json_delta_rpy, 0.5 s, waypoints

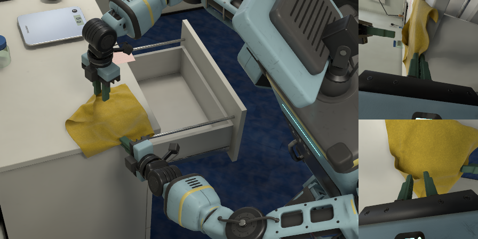R 483 -493 889, 0 0 -100, -40 92 0, 25. L 459 -353 819, 21 -95 -21, -4 20 -98, 2. Camera 813 730 2064, -30 -64 -71, -93 37 6

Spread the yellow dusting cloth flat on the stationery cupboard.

{"right": {"position": {"x": 41.7, "y": 34.5, "z": -9.3}, "rotation": {"roll": -0.2, "pitch": -0.2, "yaw": 30.4}, "grip": 0.21}, "left": {"position": {"x": 0.0, "y": -0.2, "z": -0.2}, "rotation": {"roll": 0.1, "pitch": 0.0, "yaw": 0.0}, "grip": 0.00}}
